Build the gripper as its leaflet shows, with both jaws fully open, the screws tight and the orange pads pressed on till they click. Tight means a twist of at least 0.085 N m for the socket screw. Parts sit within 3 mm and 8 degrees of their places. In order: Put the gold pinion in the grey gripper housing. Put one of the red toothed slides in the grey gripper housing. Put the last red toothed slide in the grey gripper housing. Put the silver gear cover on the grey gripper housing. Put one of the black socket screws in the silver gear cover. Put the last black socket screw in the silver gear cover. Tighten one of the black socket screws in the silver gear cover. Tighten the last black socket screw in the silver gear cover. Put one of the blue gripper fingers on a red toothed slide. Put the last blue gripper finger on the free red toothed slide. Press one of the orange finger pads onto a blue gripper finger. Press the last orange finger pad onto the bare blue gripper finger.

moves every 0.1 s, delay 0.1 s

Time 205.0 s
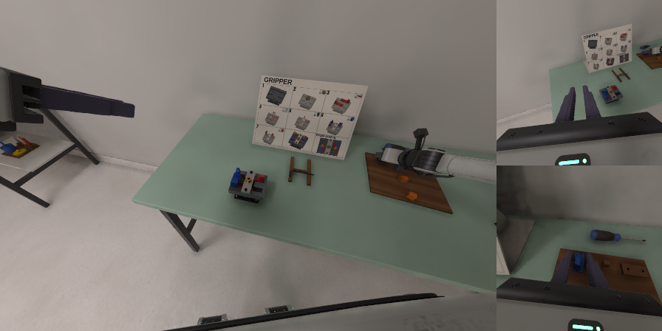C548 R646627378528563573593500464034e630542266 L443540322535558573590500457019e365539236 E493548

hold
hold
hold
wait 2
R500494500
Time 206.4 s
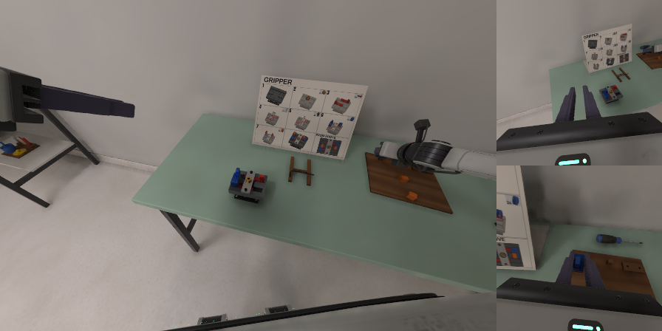C548 R633615372528563573594500465023e633539259 L443540322535558573590500457019e365539236 E493548

R452490482500499500500
R452490482
R451490483500498500500
R450491483
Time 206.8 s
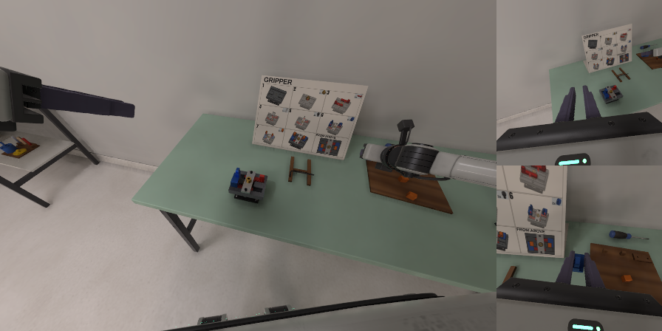C548 R612610364527562574594500466023e633539258 L443540322535558573590500457019e365539236 E493548

R450492484e493497520
R450493485500499500500e490496524
R450493486500498500500
R450495485
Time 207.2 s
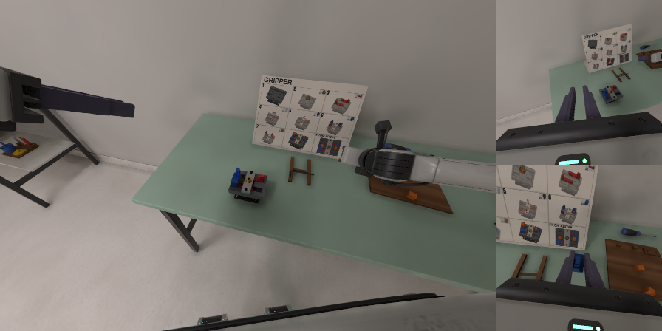C548 R590606357525562574595500468023e630538265 L443540322535558573590500457019e365539236 E493548

R449495486499499501500e477498536
R449495487e471496539
R449495488500499500500e467500539
R449498489500498500500e463504537
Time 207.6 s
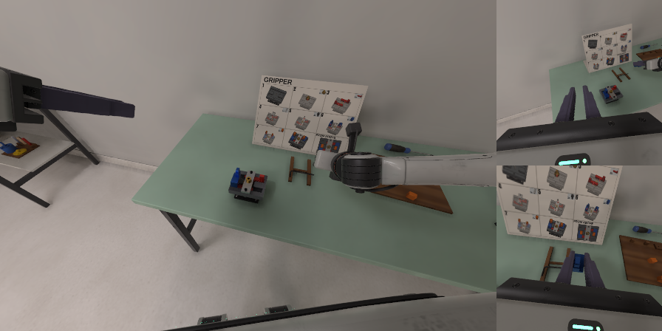C548 R568604351524563574595500470023e620538281 L443541322535558573590500457019e365539236 E493548

R448499490500498500500e458504536
R448498491
R448500491500499500500e450506530
R448502491500498500500e445496527
